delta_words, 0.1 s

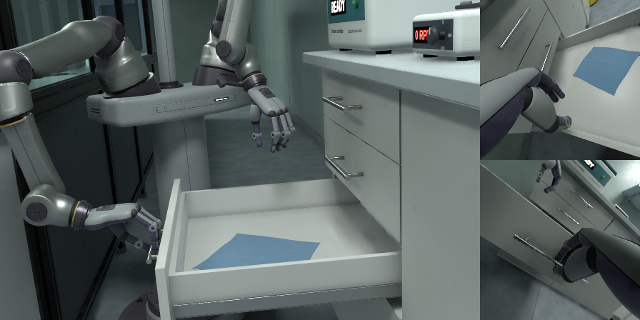R -239 450 1136, 53 85 4, 84 -53 6, 6, tips 17 47 136, 24 69 138, 5 69 138, -13 69 134. L 51 283 1371, -5 100 7, -64 -9 77, 43, tips 17 -22 137, 25 -81 138, 6 -81 138, -15 -82 134. Camera 960, -2 23 97, 100 7 0

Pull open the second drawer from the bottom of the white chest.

R left 2 up 1 near 2 tipaway 0 open 1t500499500i500501500m500501500r500501500 L right 0t500499500i500501500m500500500r500500500
